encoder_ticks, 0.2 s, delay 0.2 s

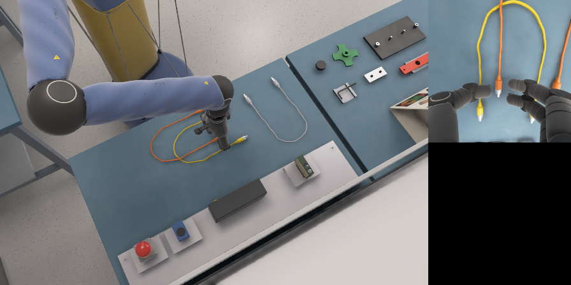R joints 99 35 -124 109 -60 -3 1, 698 -194 41, 1 0 -100, -94 35 0, 28, tips 0 -26 159, 15 24 160, -15 24 160. Torso joints 805. Camera 1003 -560 1274, -22 26 -94, 74 67 1
3171,2448,640,3285,1361,2018,2060,28,0,-26,159,15,24,160,-15,24,160,805

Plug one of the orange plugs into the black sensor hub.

3141,2443,635,3264,1378,2001,2039,26,0,-24,159,15,22,160,-15,22,160,805
